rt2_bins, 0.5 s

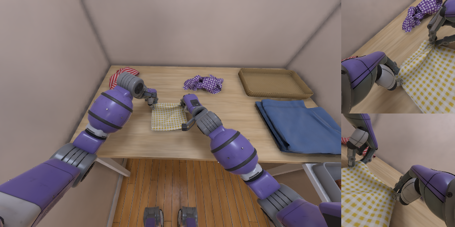R 548 -67 833, 46 17 -87, 85 18 49, 0, tips 16 40 123, 23 54 125, 6 55 124, -10 43 56. L 546 90 829, -15 -3 -99, -96 26 14, 0, tips 17 -42 123, 24 -57 125, 6 -56 125, -10 -43 56. Base. Head 0 54. Camera 154 0 1317, 58 0 -81, 0 -100 0

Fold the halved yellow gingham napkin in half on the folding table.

0 132 128 120 123 143 128 255 128 128 128 128 128 128 128 128 128 128 128 128 130 128 123 127 121 128 255 128 128 128 128 128 128 128 128 128 128 128 128 128 128 128 128 128
